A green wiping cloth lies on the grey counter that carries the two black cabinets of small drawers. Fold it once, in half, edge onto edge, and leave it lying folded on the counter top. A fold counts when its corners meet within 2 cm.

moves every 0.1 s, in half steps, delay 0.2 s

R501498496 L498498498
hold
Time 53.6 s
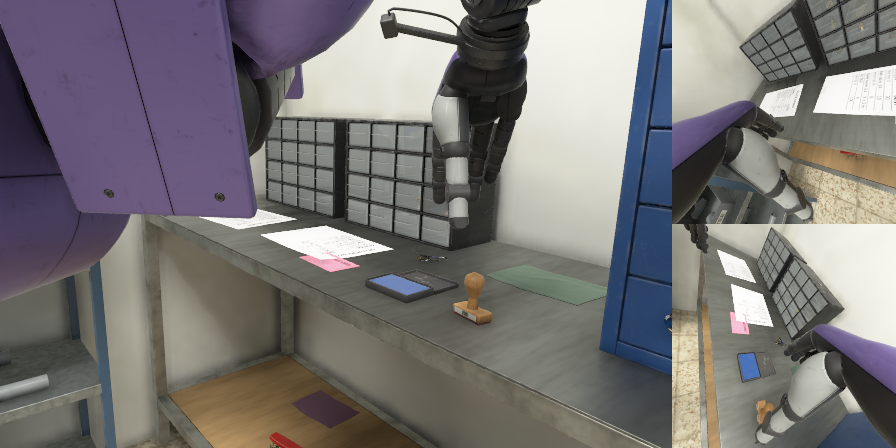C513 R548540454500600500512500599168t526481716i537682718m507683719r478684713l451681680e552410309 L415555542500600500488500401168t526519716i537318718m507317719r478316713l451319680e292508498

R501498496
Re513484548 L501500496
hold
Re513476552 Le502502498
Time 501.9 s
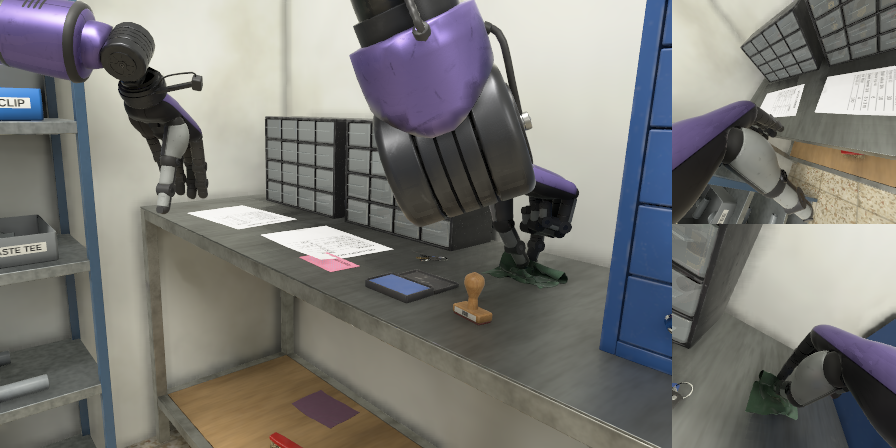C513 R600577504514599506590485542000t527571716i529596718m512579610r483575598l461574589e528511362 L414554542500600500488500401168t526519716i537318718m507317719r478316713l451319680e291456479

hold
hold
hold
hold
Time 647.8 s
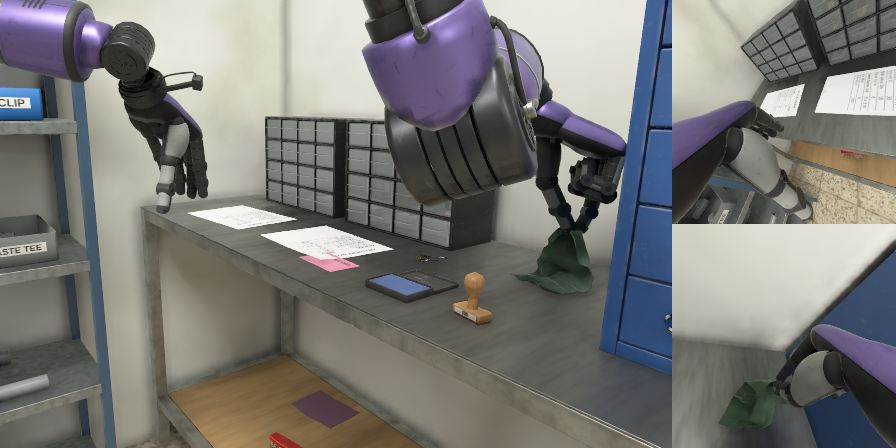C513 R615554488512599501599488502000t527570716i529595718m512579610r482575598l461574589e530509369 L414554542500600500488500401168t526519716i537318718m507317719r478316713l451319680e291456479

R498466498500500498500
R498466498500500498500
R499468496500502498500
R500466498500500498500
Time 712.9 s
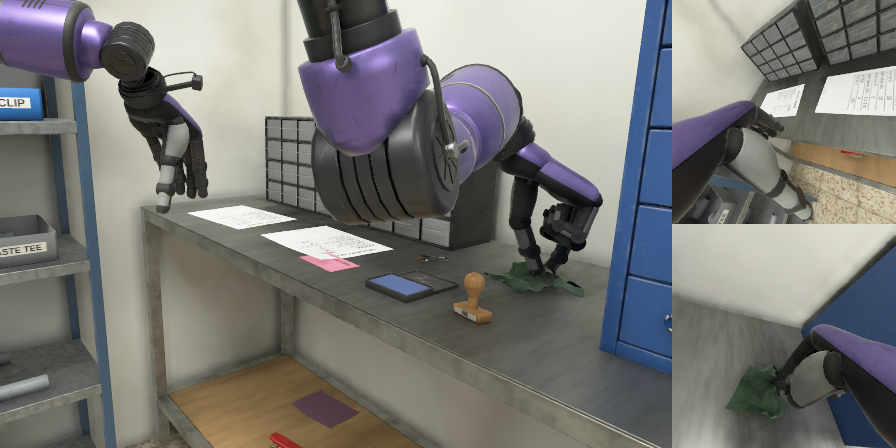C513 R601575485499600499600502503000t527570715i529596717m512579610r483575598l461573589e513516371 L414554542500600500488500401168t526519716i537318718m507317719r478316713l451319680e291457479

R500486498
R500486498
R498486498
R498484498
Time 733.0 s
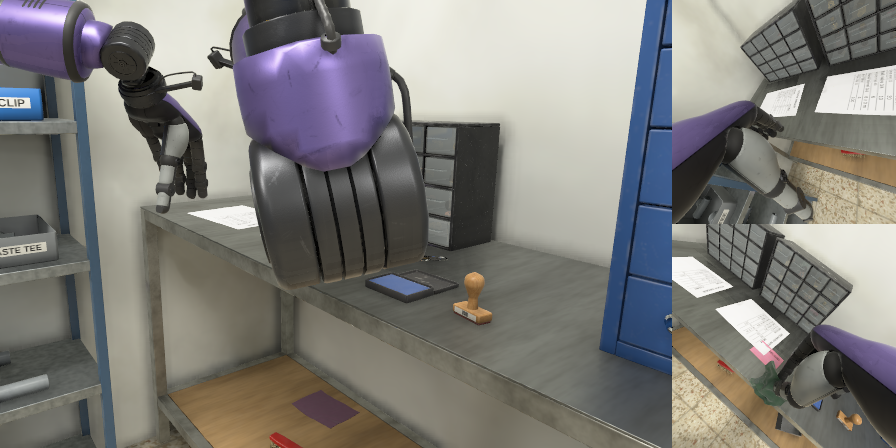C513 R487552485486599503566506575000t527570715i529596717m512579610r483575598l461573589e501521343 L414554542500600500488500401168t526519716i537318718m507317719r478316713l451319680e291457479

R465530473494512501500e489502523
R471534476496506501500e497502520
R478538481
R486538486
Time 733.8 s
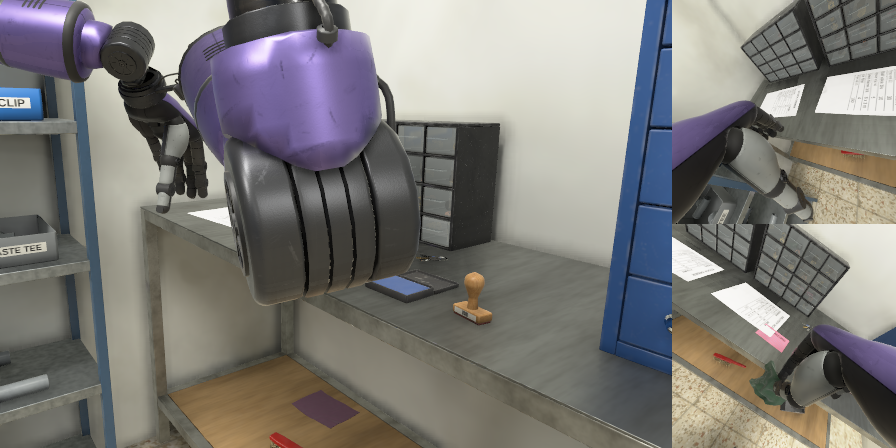C513 R476566477487599502575508566000t527570715i529596717m512579610r483575598l461573589e497522336 L414554542500600500488500401168t526519716i537318718m507317719r478316713l451319680e291457479

R512518504
R515514508500500502500
R516508512
R518506513
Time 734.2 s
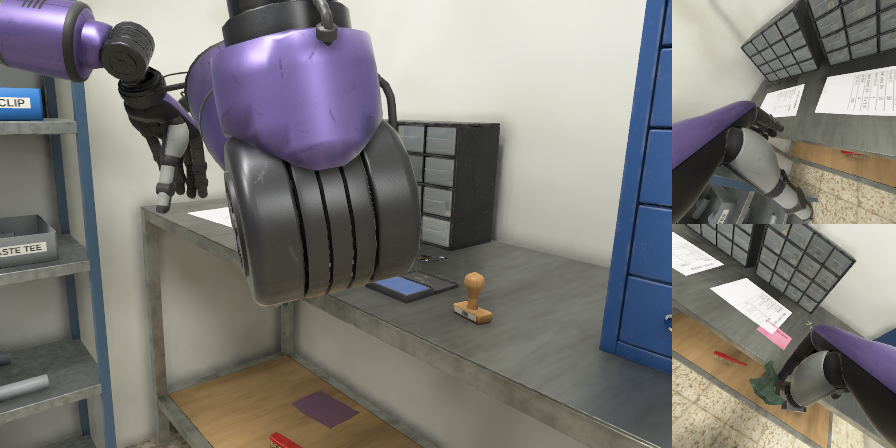C513 R477570478486599502575509566000t527570715i529596717m512579610r483575598l461573589e497522336 L414554542500600500488500401168t526519716i537318718m507317719r478316713l451319680e291457479

R520506513500500500500
R520508513500500502500
R522508513e513498540
R520508513500502500500e510498542
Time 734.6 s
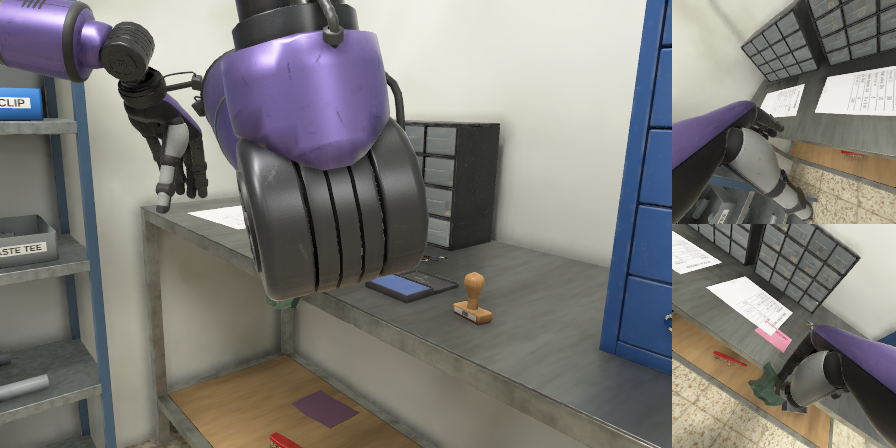C513 R482572482485599501574511566000t527570715i529596717m512579610r483575598l461573589e499522339 L414554542500600500488500401168t526519716i537318718m507317719r478316713l451319680e291457479

R520508515500504498500
R520508515498502498500
R520508513498502500500
R520506513498502500500
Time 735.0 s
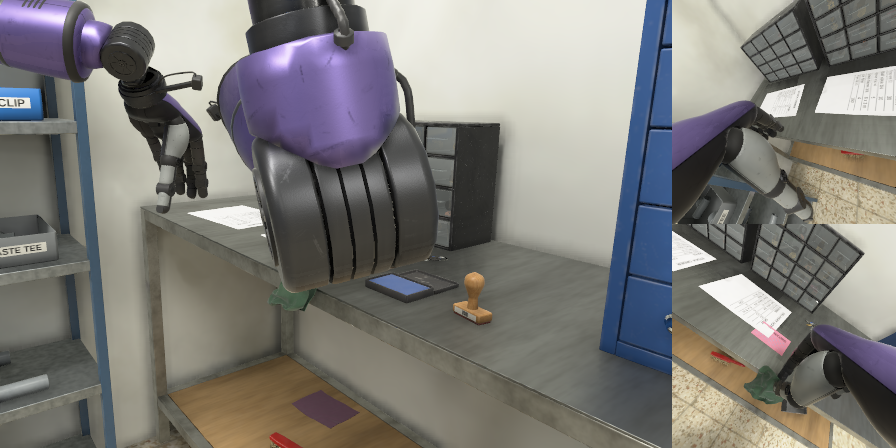C513 R486574485485599500575512565000t527570715i529596717m512579610r483575598l461573589e501521341 L414554542500600500488500401168t526519716i537318718m507317719r478316713l451319680e291457479

R520508513498504500500
R520506515
R518504515498502498500
R520504513498502498500
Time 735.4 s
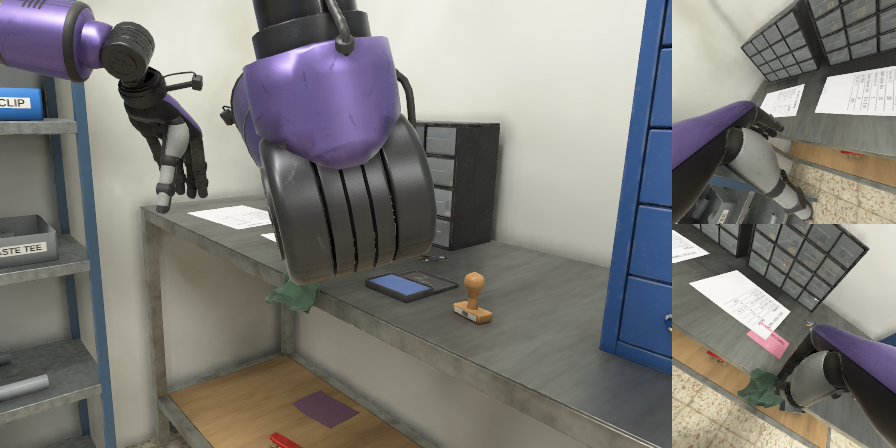C513 R490577488484599497576514563000t527570715i529596717m512579610r483575598l461573589e502521347 L414554542500600500488500401168t526519716i537318718m507317719r478316713l451319680e291457479

R520502515500504498500
R520502513500502498500
R518500513498500498500
R518498513
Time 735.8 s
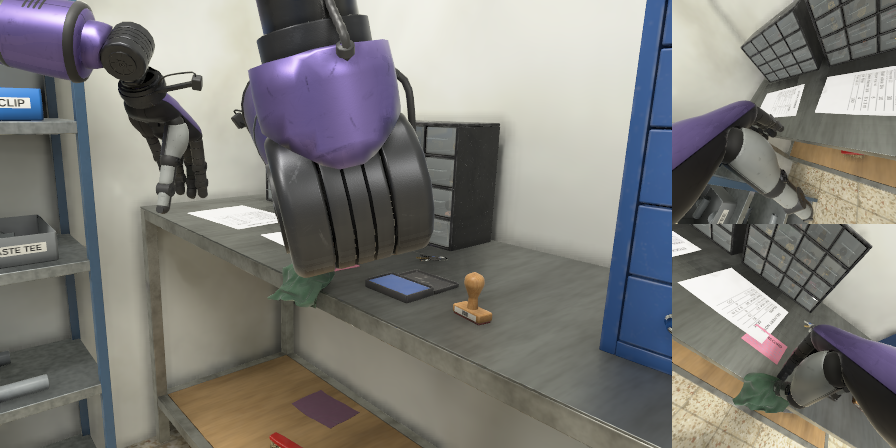C513 R495578492485599496577514562000t527570715i529596717m512579610r483575598l461573589e503521351 L414554542500600500488500401168t526519716i537318718m507317719r478316713l451319680e291457479

R516498512500500498500
R515498510501502496500
R513498508
R505498505500500498500
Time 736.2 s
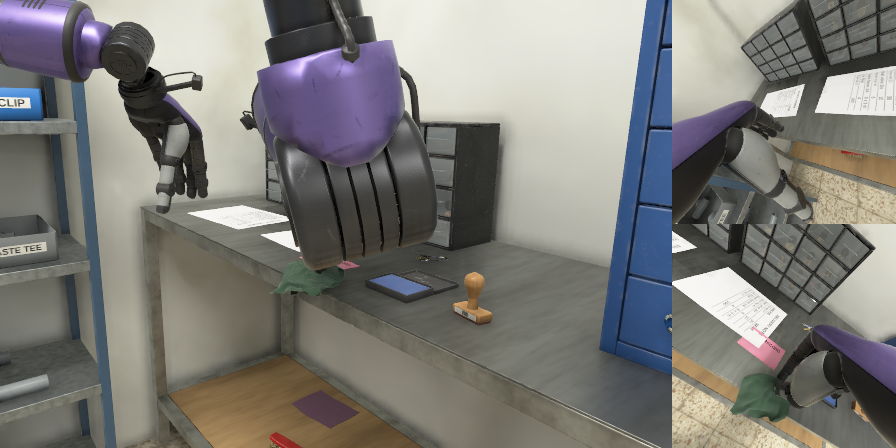C513 R498578495486599495577514562000t527570715i529596717m512579610r483575598l461573589e504521354 L414554542500600500488500401168t526519716i537318718m507317719r478316713l451319680e291457479

R502498500
hold
hold
hold
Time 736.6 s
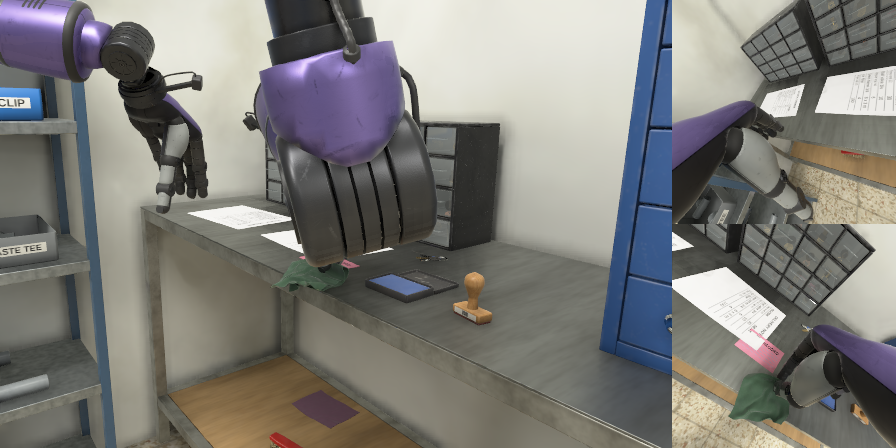C513 R500578496487599494578514562000t527570715i529596717m512579610r483575598l461573589e504520356 L414554542500600500488500401168t526519716i537318718m507317719r478316713l451319680e291457479

hold
L503500494504502499500
L508502489508506497500
L511506481515510494500
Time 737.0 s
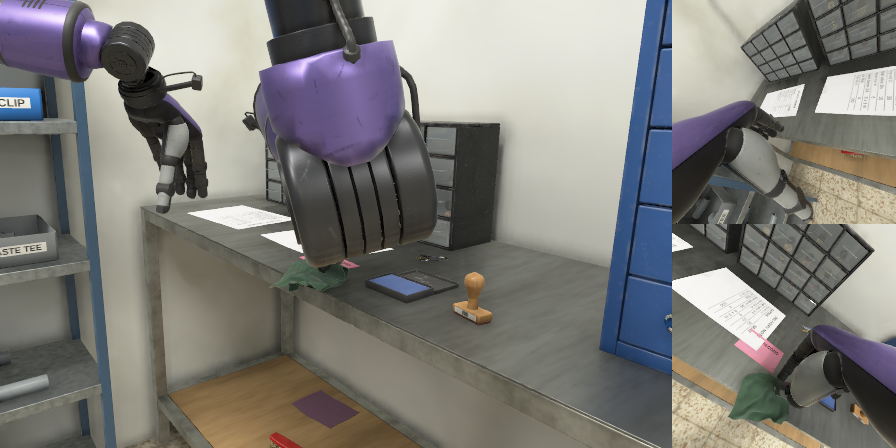C513 R500578496487599495578513562000t527570715i529596717m512579610r483575598l461573589e504520355 L414554542500600500488500401168t526519716i537318718m507317719r478316713l451319680e291457479

L515508478519514493500
L520514473521518491500
L524516471526522489500
L525518469528522488500e481532479
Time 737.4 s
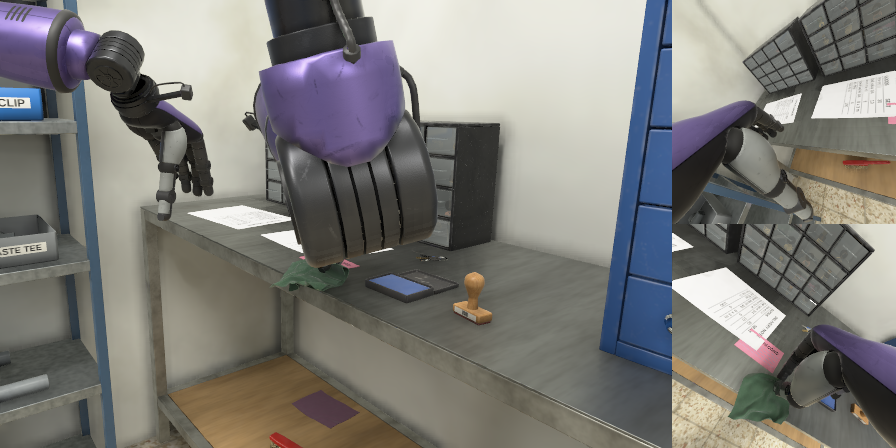C513 R500578496487599495578513562000t527570715i529596717m512579610r483575598l461573589e504520356 L417555540505599512480513403168t526519716i537318718m507317719r478316713l451319680e288460477

L523518469528522486500
L525518469526522486500
L523522469526522488500
L524520471526522488500e490538470
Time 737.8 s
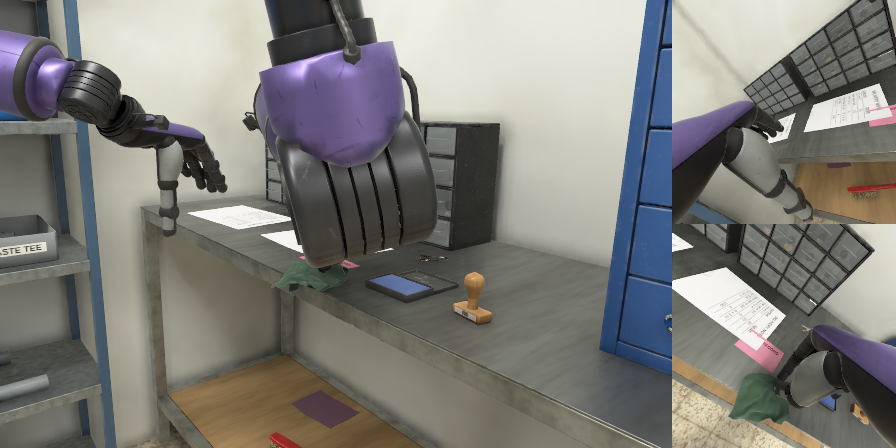C513 R500578496487599495578513562000t527570715i529596717m512579610r483575598l461573589e504521356 L423558536516594531467534412168t526519716i537318718m507317719r478316713l451319680e282466473

L524520471528522486500e492536471
L522520473528522486500
L522522471526522486500
L522520473526522486500
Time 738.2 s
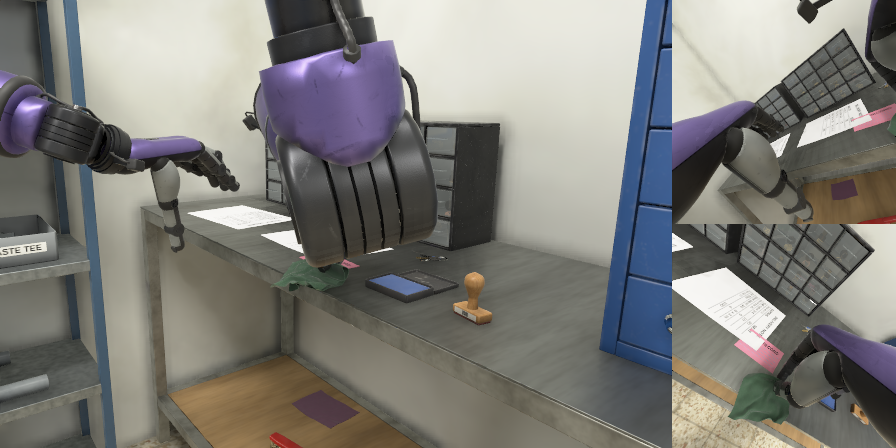C513 R500578496487599495578513562000t527570715i529596717m512579610r483575598l461573589e504520356 L430562531531582547456557430168t526519716i537317718m507317719r478316713l451319680e278476465

L522522473528522488500e514532474
L522522473528522488500e523528481
L524522475526522486500e532524486
L524524475526522488500e544520490
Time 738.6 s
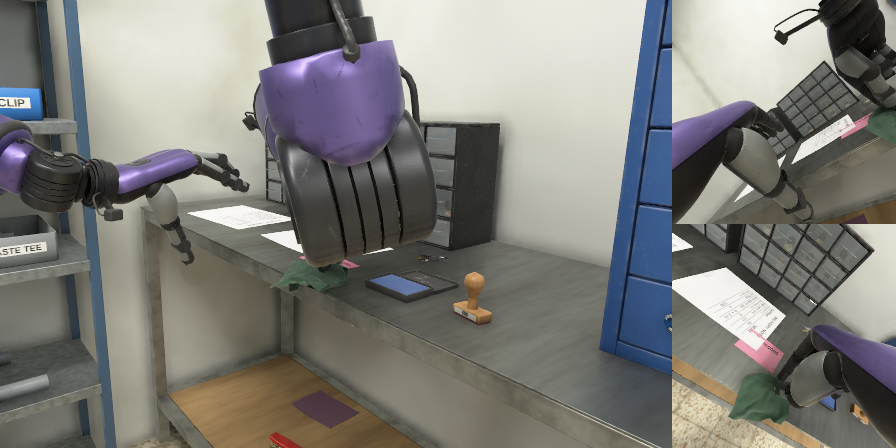C513 R500578496487599495578513561000t527570715i529596717m512579610r483575598l461573589e504520356 L435564527544570557452572449168t526519716i537317718m507317719r478316713l451319680e277482459

L523520477526522488500e555512496
L523518479523520491500
L521518483519518493500
L516514486515514496500
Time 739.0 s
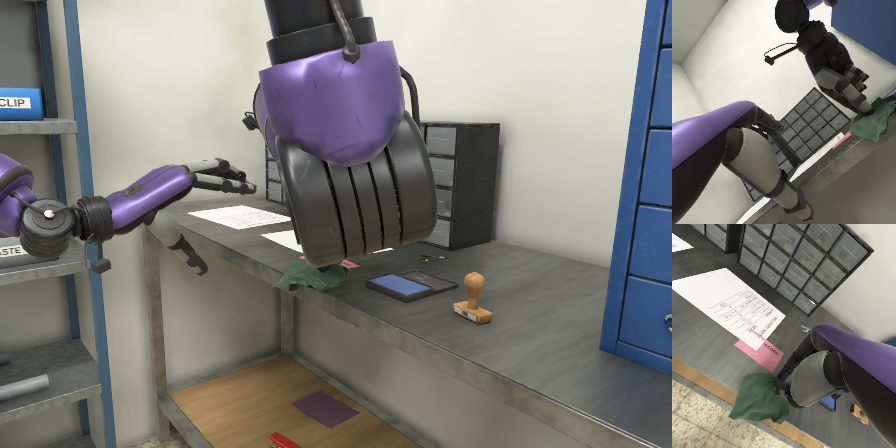C513 R500578496487599495578513561000t527570715i529596717m512579610r483575598l461573589e504520355 L441568523560552561453585474168t526519716i537317718m507317719r478316713l451319680e283487457

L514510490510510497500
L512506490506508499500
L507504493504504499500
L505500495502502500500
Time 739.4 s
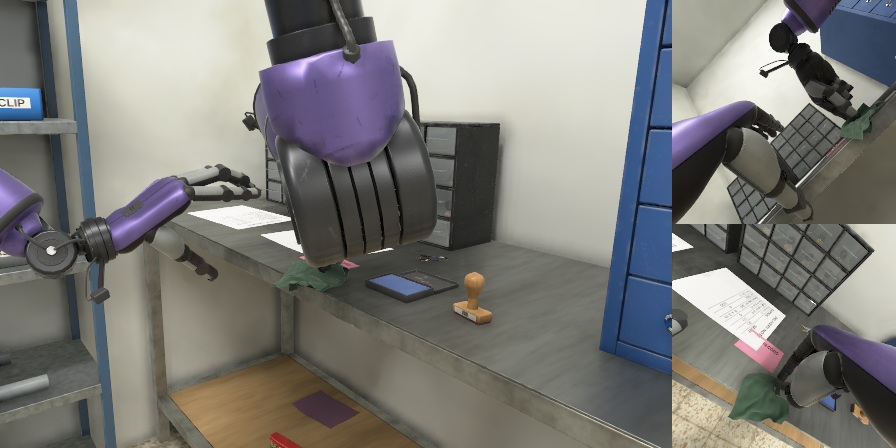C513 R500578496487599495578513561000t527570715i529596717m512579610r483575598l461573589e504520355 L445570520569540560456589491168t526519716i537317718m507317719r478316713l451319680e294489456

hold
hold
hold
hold
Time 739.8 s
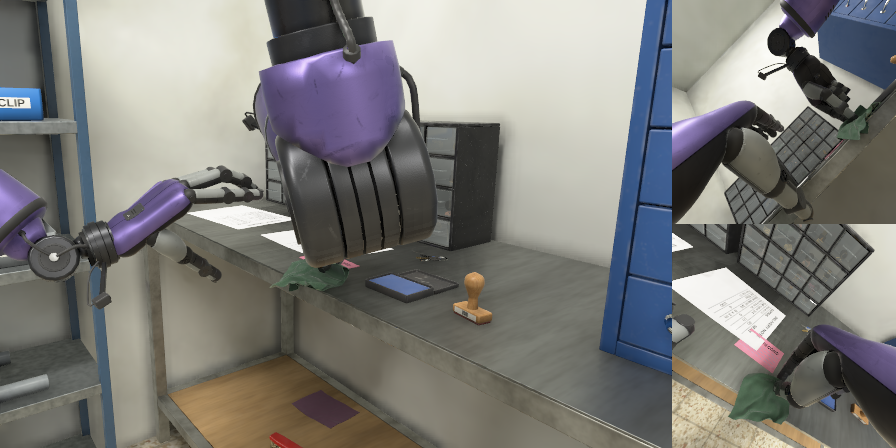C513 R500578496487599495578513562000t527570715i529596717m512579610r483575598l461573589e504520356 L446570520570540559456589492168t526519716i537317718m507317719r478316713l451319680e295489456

hold
L499496496
L499496494
hold
L499498496
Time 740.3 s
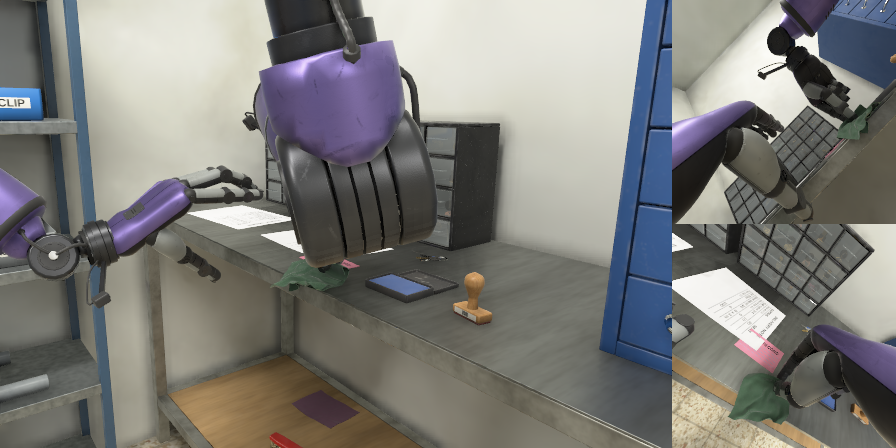C513 R500578496487599495578513562000t527570715i529596717m512579610r483575598l461573589e504520356 L446570520570540559456589492168t526519716i537317718m507317719r478316713l451319680e295489456

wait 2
Lm500502500
Li497500500m500526499r500514502l500503502
Li493500500m501580473r500565492l503535511
Li491500499m502592438r503606446l510589496
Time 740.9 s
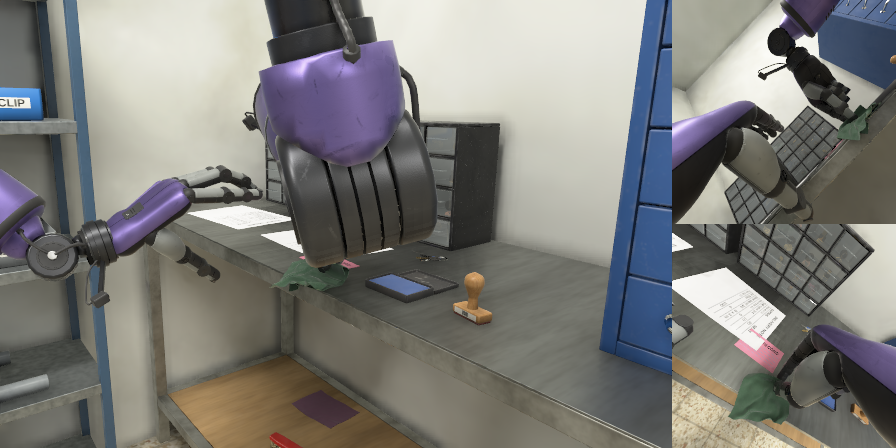C513 R500578496487599495578513562000t527570715i529596717m512579610r483575598l461573589e504520356 L446570519570540559456589492168t526519716i537317718m507317719r478316713l451319680e294489456

Lm503566420r504586412l512604448
Lm502524444r503537421l507563419
Li499500500r501505462l502518439
Lm501501493r501500490l500498473
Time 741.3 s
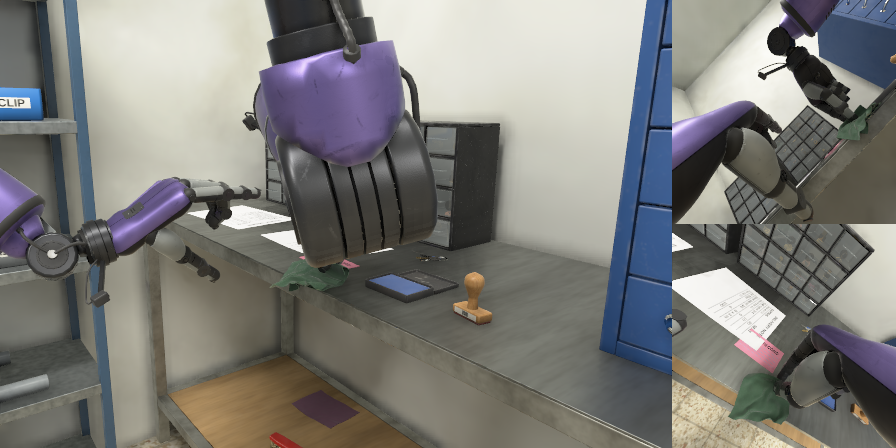C513 R500578496487599495578513562000t527570715i529596717m512579610r483575598l461573589e504520356 L446570519570540559456589491125t526519716i528318717m509418655r481426656l460415670e294489456

Lr501500497l501500496
R500500498498500502500 L501498496t500494502i500514502r500499497l501499496
R500500498495500503500 L499498492t500488502i500519502
R502498500495500507500 L500500488i500515501
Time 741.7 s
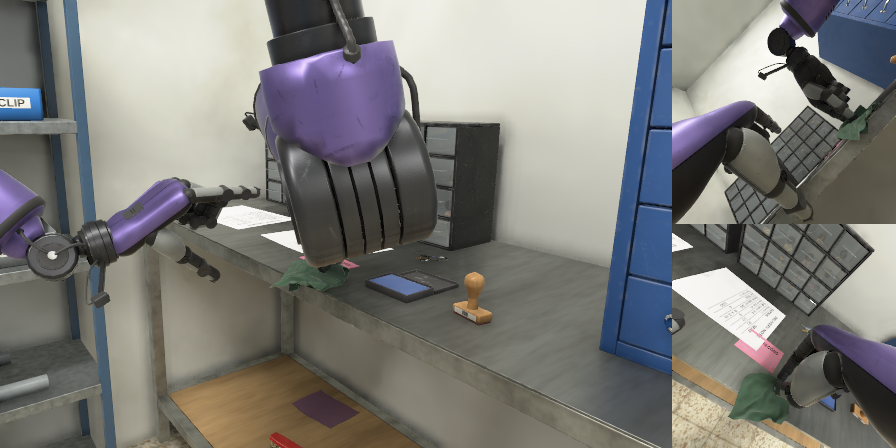C513 R500578496487599495578513561000t527570715i529596717m512579610r483575598l461573589e504520356 L446570519570540559456589492121t526519716i527319718m511424630r483430617l462433607e294489456

R504498501495500507500 L500502484t499489500i499512500
R504498501495498507500 L501502480498500498500t499491499i499512500
R502500498495498507500 L501502476t500491500i500512500
R502500498495500507500 L504502474498500500500t500490500i500511500
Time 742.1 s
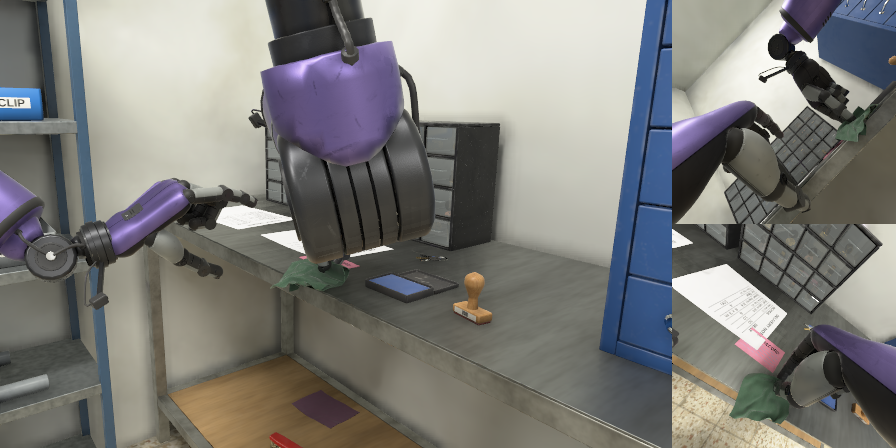C513 R500578496483598491577519561000t527570715i529596717m512579610r483575598l461573589e504520358 L446571518570540559456589492097t526505718i527339720m511424630r482430615l462432605e294489455

R502498500495500507500 L504502474498500500500t500489500i500512500
R502498500495500507500 L506504473496500497500t500490500i500512500
R504498501493500507500 L504506472t500490500i500512500
R502500498493500507500 L506504473498500498500t500490500i500512500
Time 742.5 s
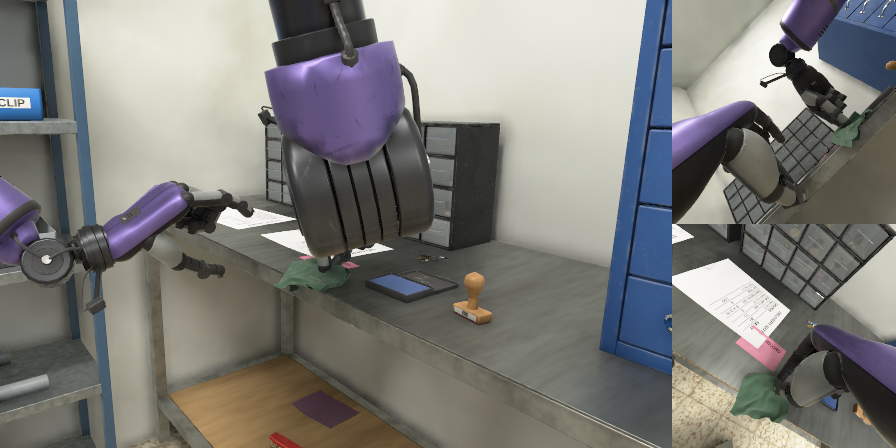C513 R500578496477597487575526561000t527570715i529596717m512579610r483575598l461573589e505520361 L447571513570541559456589490075t526491718i526356720m511424630r482430615l462432605e293491453

R504500501495500505500e508492544 L506504473t500490500i500512500
R502500500495500505500 L508504473498500500500t500490500i500513500
R504498501495500507500 L508504475496500499500t500489500i500513500
R500498500495500507500 L510504475496500497500t500489500i500506500
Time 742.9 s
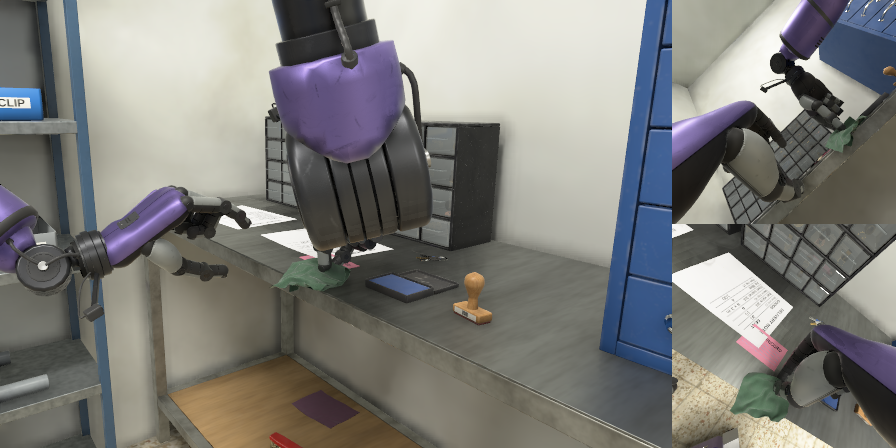C513 R500578496472594482573533559000t527570715i529596717m512579610r483575598l461573589e506519365 L448573508570541558458590488055t526479718i526372720m511424630r482430615l462432605e294493451

L510506475t500489500i499506500
R500498498 L510506473498500498500t500488500
L510504475t500486500i500504500
L510504475496500499500t501494499i501506499l501500499
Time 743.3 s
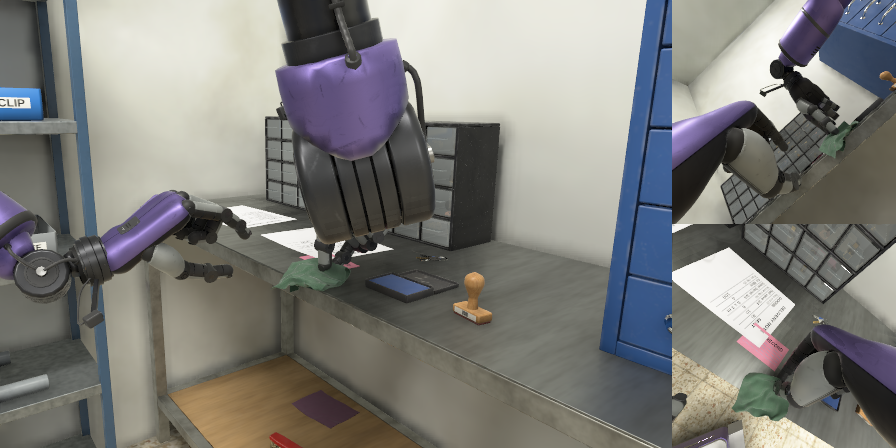C513 R500578496468592479572538558000t527570715i529596717m512579610r483575598l461573589e507518368 L450575502571541557459590486033t526463718i526383720m511424630r482430615l462432605e295496448

L511504477t500497500i501501500m499500501l501500500
L512506475498500500500t500497500
L512506475498500498500
L512504475496500497500
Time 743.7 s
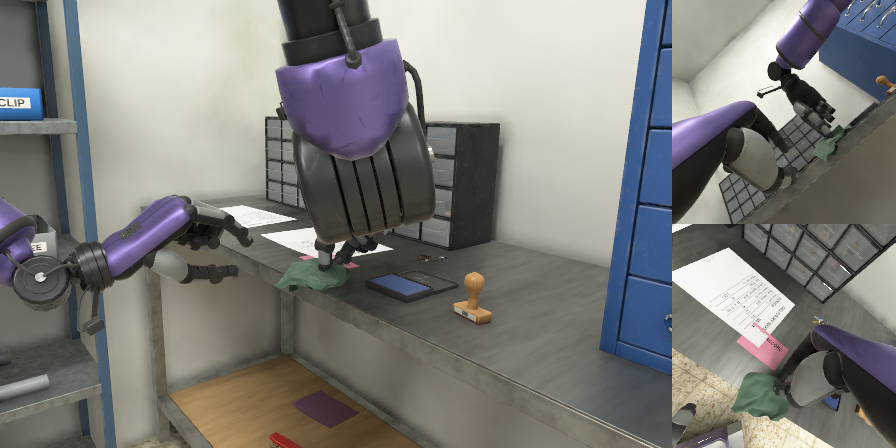C513 R500578496468593479572538558000t527570715i529596717m512579610r483575598l461573589e507518367 L452576498571542557459590484022t527454718i527388720m511424630r482430615l463432604e296497446

L513504478m499500500
L513506480498500500500
L513508480498500500500i501500500
L513506478498500500500m499500500e529504494
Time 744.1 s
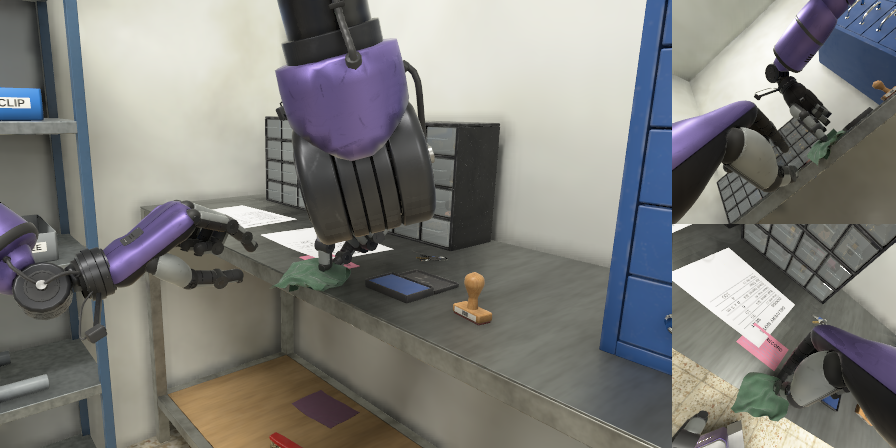C513 R500578496468593479572538558000t527570715i529596717m512579610r483575598l461573589e507518367 L455578493572542556461590482019t526451718i528386720m510424630r482430615l463432604e299500443

L516504476496500499500e531504496
L515504478i501500500m498500500
L515506480498498500500
L515506480498500500500i501499500
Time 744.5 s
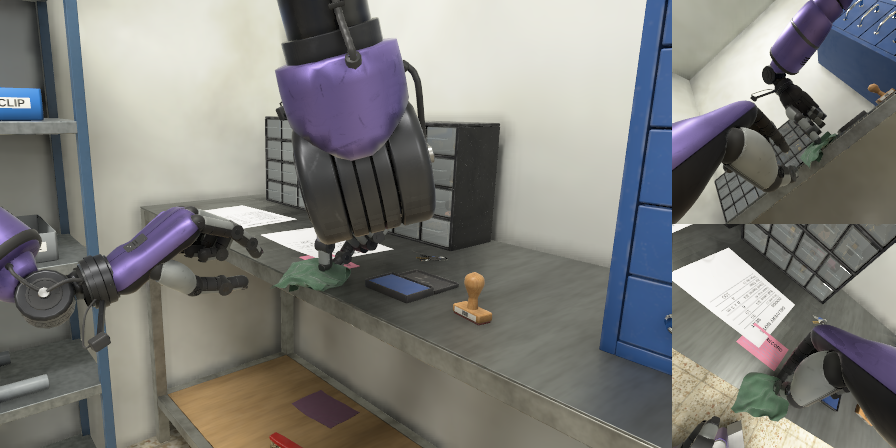C513 R500578496468593479572538558000t527570715i529596717m512579610r483575598l461573589e507518367 L459579489572542555462590480019t526451718i529386720m509424631r482430615l463432604e303501441

L517506478496500499500i501499500
L515506480i501499500m499500499
L515506478498500500500i501499500
L515506480498500498500m499500500
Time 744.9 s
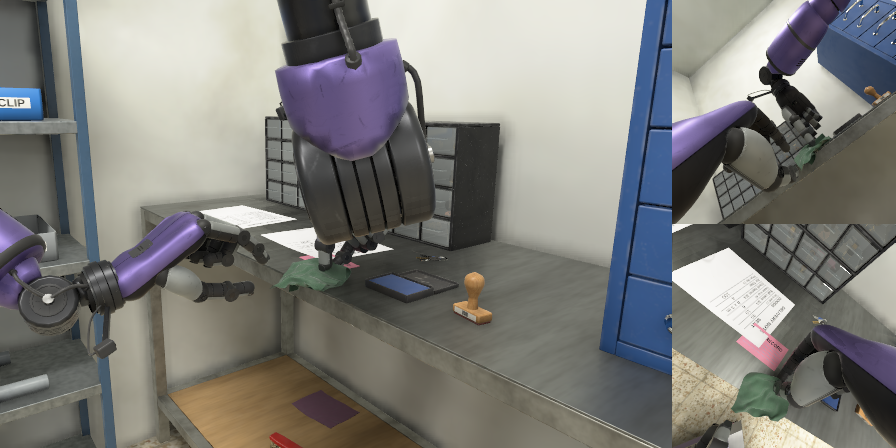C513 R500578496468593479572538558000t527570715i529596717m512579610r483575598l461573589e507518367 L462581485572543554463590478019t526451718i531387720m508424631r482430615l463432604e306503438

L517504480496500497500m499500500
L517506482i501499500m499500500
L516504484m499500500
L514504486498498500500m499500500
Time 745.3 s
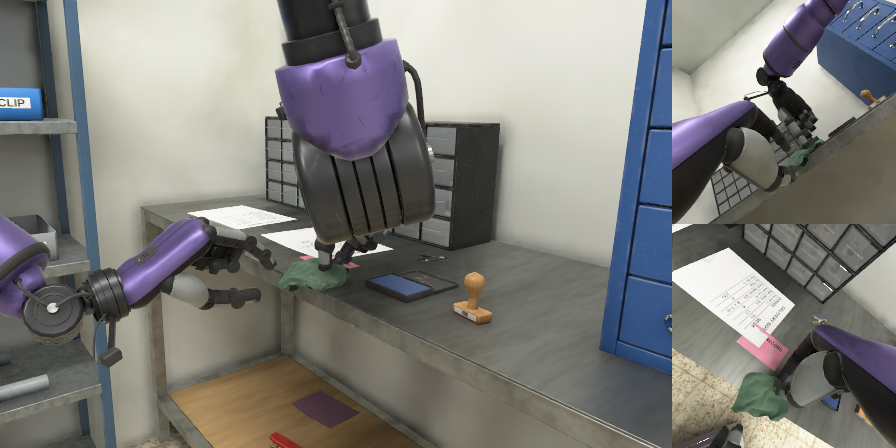C513 R500578496468593479572538558000t527570715i529596717m512579610r483575598l461573589e507518368 L466583481573543554464590477019t526451718i533386720m507424630r482430615l463432604e310504435

L512502486m499500500
L510502487498500500500m499500500
L507502491i501500500m498500500
L505502493
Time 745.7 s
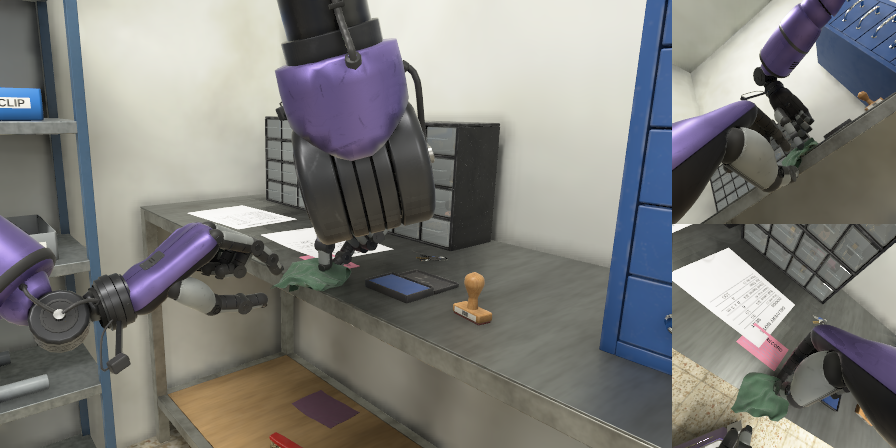C513 R500578496468593479572538558000t527570715i529596717m512579610r483575598l461573589e507518368 L468584479573543554465590475020t526451718i534386720m506424630r482430615l463432604e313506433

L503500492
L503500492498500500500m499500500
Li500499500m498500500
hold
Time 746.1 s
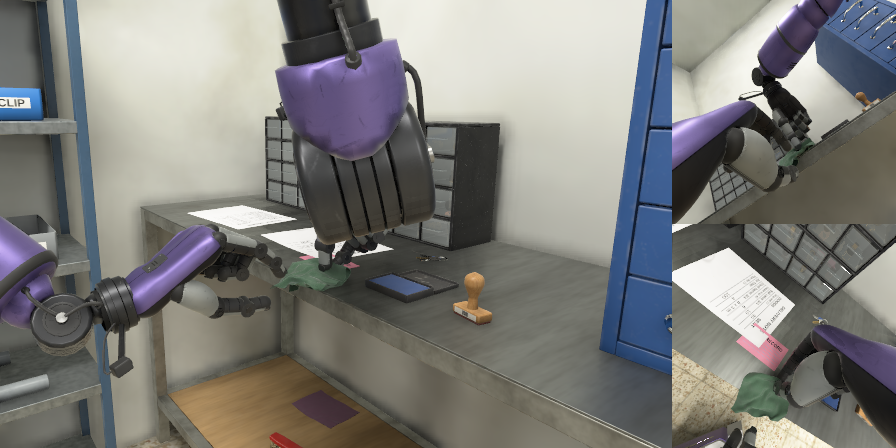C513 R500578496468593479572538558000t527570715i529596717m512579610r483575598l461573589e507518367 L470585478573543553465590475019t526451718i535386720m505424630r482430615l463432604e314506432

Li500499500
hold
hold
hold
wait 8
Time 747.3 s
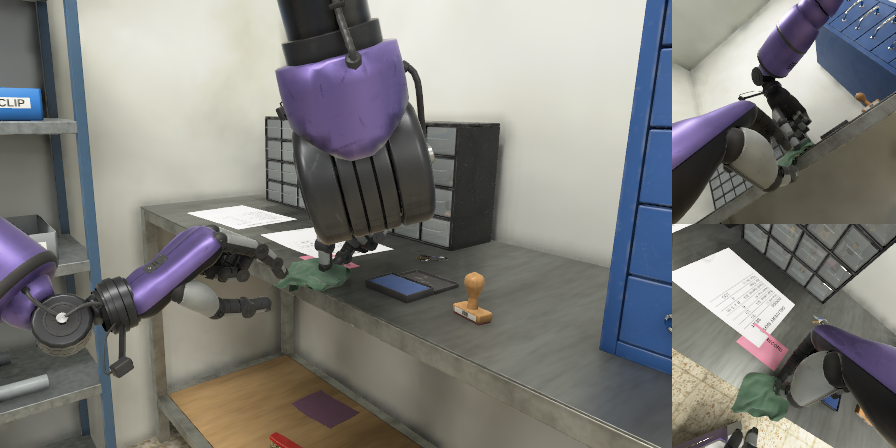C513 R500578496468593479572538558000t527570715i529596717m512579610r483575598l461573589e507518367 L470585477573544553465590474019t526451718i537386720m503424630r482430615l463432605e314506432

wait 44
L504498501
L512498504
L517498508
L521498509t500499500i498499500e531498494
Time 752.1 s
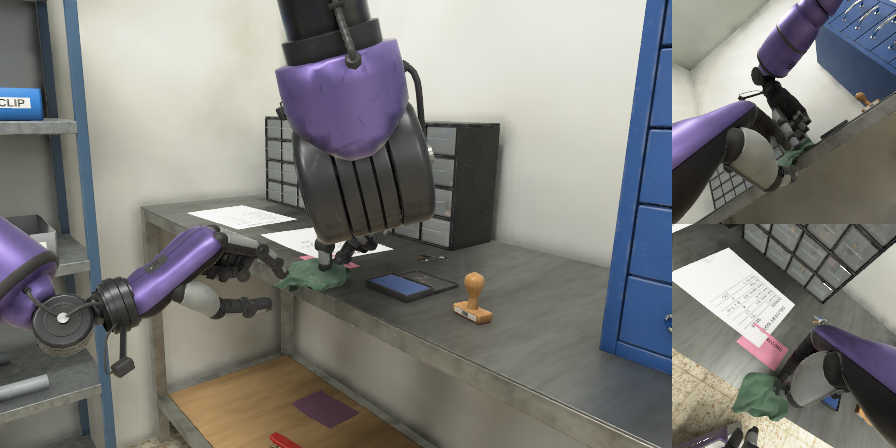C513 R500578496468593479572538558000t527570715i529596717m512579610r483575598l461573589e507518367 L471585478573543553465590474019t526451718i537386720m503424630r482430615l463432605e316506431

L523498511e530500488
L523498509500500502500t500497500i498500500e532500486
L521498511t500498500e534500487
L521500511t499497500e536500487
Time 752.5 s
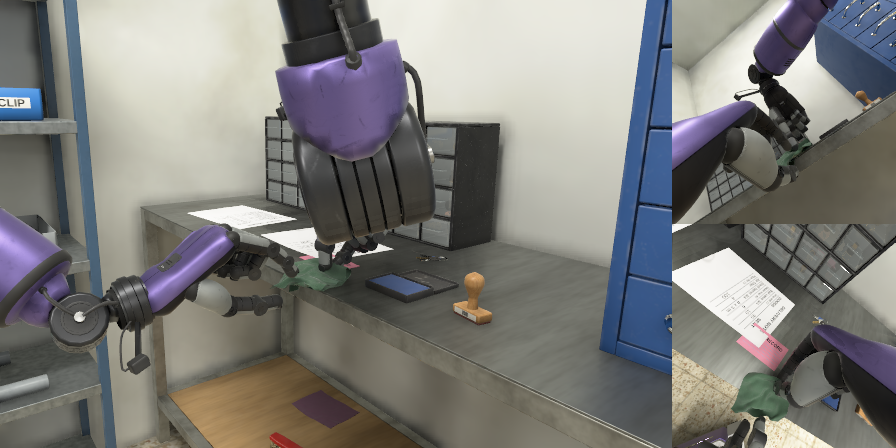C513 R500578496468593479572538558000t527570715i529596717m512579610r483575598l461573589e507519367 L476585481573543553465590474019t527450718i536386720m503424630r482430615l463432605e319506430

L519500509e536500487
L515498506t500497499i499498499m499500499e532500488
L510498503t501491498i500505498m500500496r500500497l500499497e526500488
L506498501t500501500i498499500m499500500r500500501l501500500e524500489
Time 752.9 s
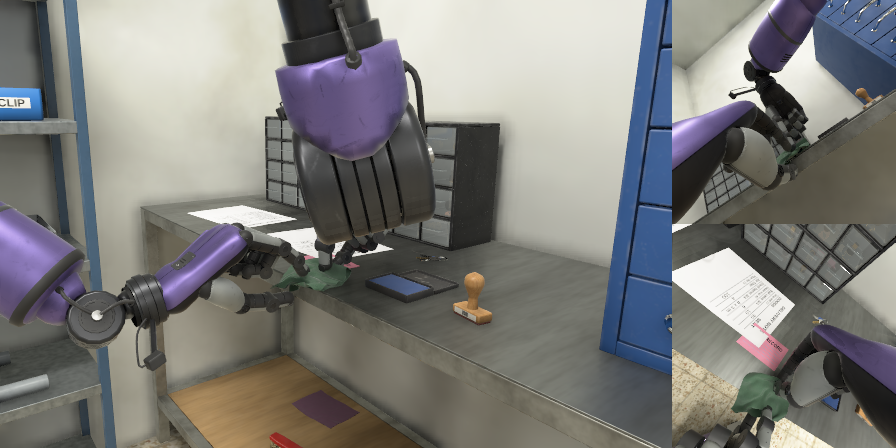C513 R500578496468593479572538558000t527570715i529596717m512579610r483575598l461573589e507518367 L480585483573544553465590475015t526446718i536387720m503424630r482430615l463432605e324507427

Lt500501500i498494500r500500501
L500498498t501494499i500502499m500500498r500500498l501500498
Lt501482495i501513496m500501494r500500495l501500495
Lt502480494i502518495m500501494r500500495l501499495
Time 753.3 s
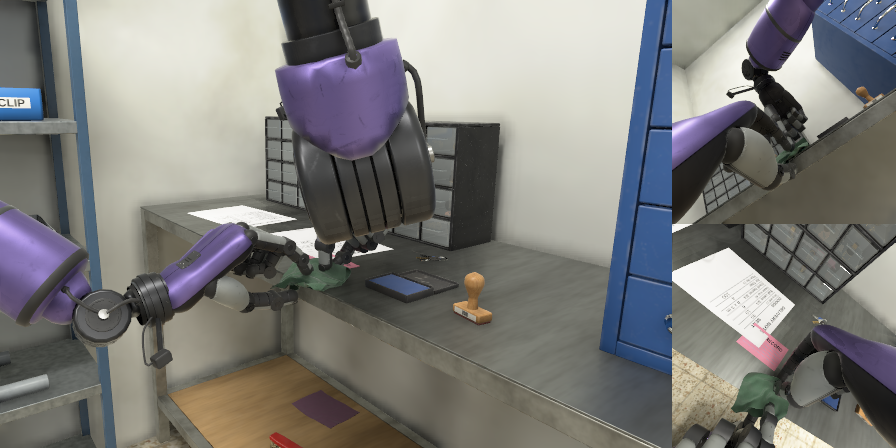C513 R500578496468593479572538558000t527570715i529596717m512579610r483575598l461573589e507518367 L482585484573544553464590474014t526444717i536384719m503424629r482430615l463432604e325507425

Li499512497m501501494r500499495l501499496
Li497505499m503500494r500499495l501499496
Lt500497499i496503499m503500494r500499495l501499496
Lt501495499i497504499m503500495r500499495l500499496
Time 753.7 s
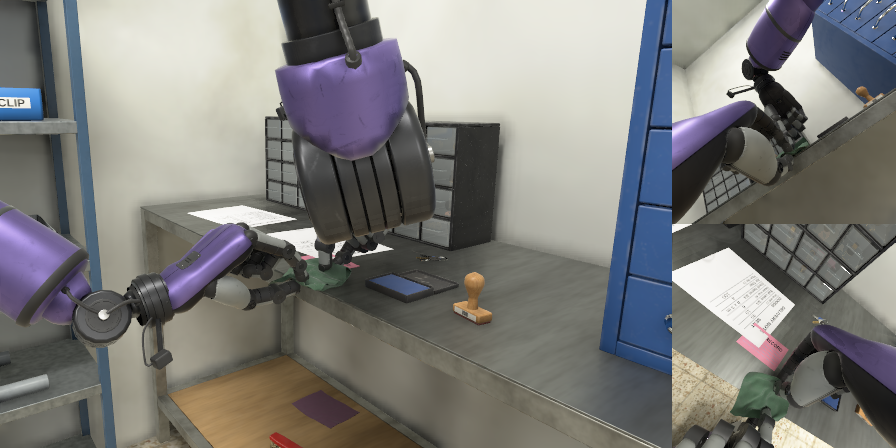C513 R500578496468593479572538558000t527570715i529596717m512579610r483575598l461573589e507518367 L482585484573544553464590474000t528425712i536400715m505425620r483429607l463430597e325508425

Lt499521506i494483504m502499512r500500510l500502509
Lt500512505i495487504m502499512r500501510l500502509
Lt500504503i497495502m501498504r499499503l501500503
Lt501494499i499505499m501500494r500500495l501499496
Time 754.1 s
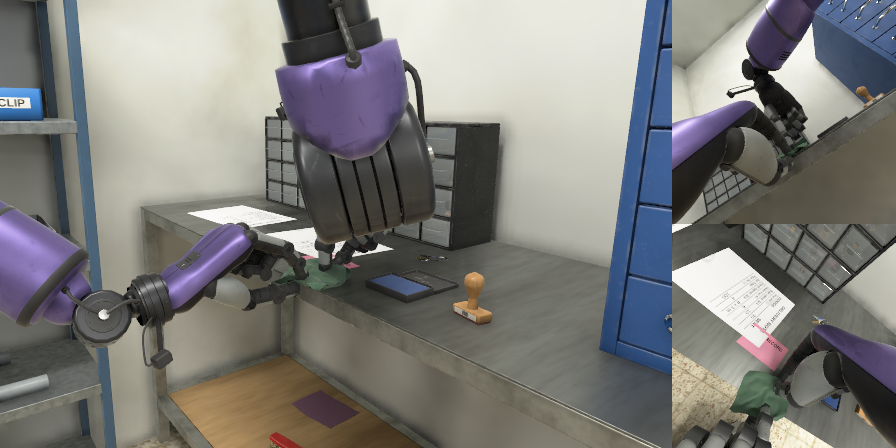C513 R500578496468593479572538558000t527570715i529596717m512579610r483575598l461573589e507518367 L482585484573544553464590474001t527435715i531391718m508425624r483430611l463431600e325508425

Lt500510501i499503501m500500504r500500503l501501502
Li499500501m500501506r500500504l500500503
Li499500501m500500504r500500504l500500503
Li499501500m500499502r500500502l500500502
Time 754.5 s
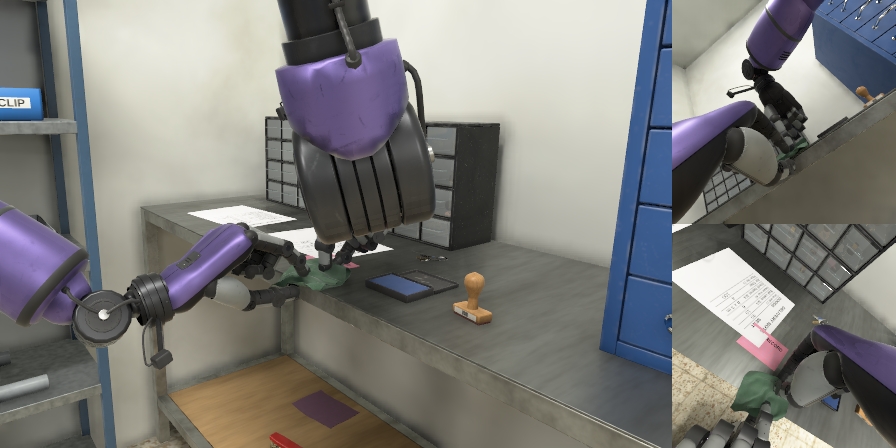C513 R500578496468593479572538558000t527570715i529596717m512579610r483575598l461573589e507518367 L482585484573544553464590474010t526443717i529389720m510425628r483430614l463431603e325508425

Li498501500m501499502
Lm501499502
hold
hold
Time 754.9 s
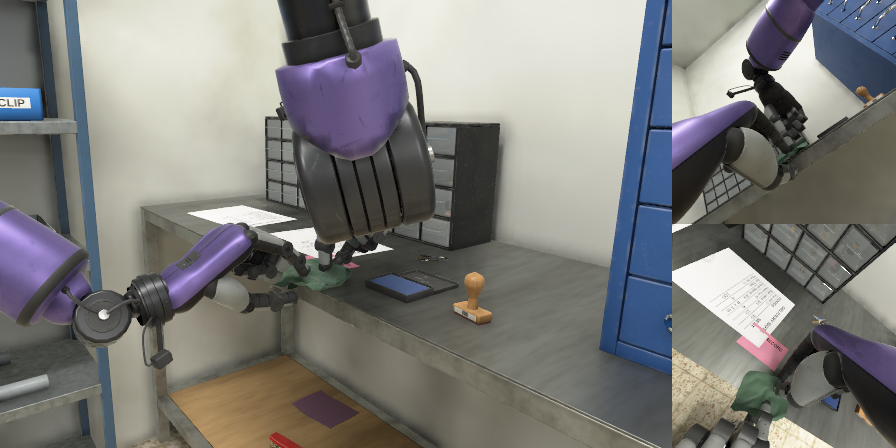C513 R500578496468593479572538558000t527570715i529596717m512579610r483575598l461573589e507518367 L482585484573544553464590474013t526447718i527390720m511424630r483430616l462432605e325508425

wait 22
L499496496t500498500i500502500
Lt500496499i500505499m500500499r500500499l501500499e511500493
L498494498t500497500i500504500m500499500r499500500l501500500
Lt500496499i500505499m500500499r500500499l501500499e511502491
L498494498t501490498i502510497m500500495r500499496l500499496
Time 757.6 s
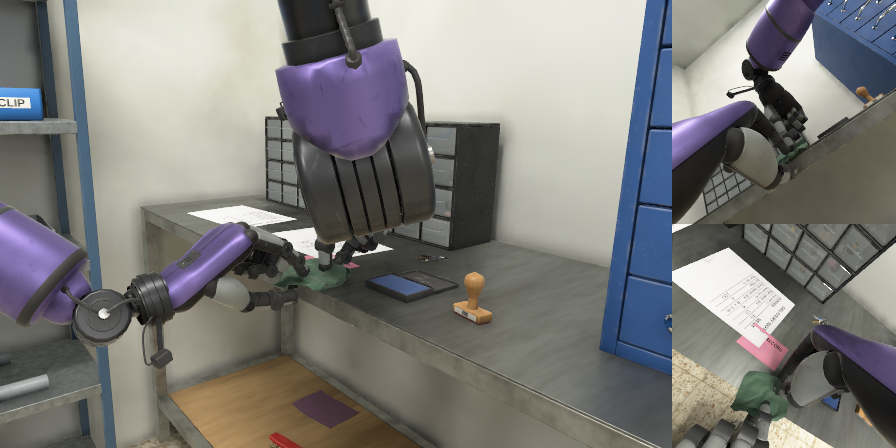C513 R500578496468593479572538558000t527570715i529596717m512579610r483575598l461573589e507518367 L482585484572544553464590474009t526444717i527393719m511424629r483430615l463432604e325508424

L499496496t500497500i500504500m500500501r500500501l501500500e511502491
L498494498r500500502l500501502
L498496498t499501502i499499502
L498494498t499498501i500502501
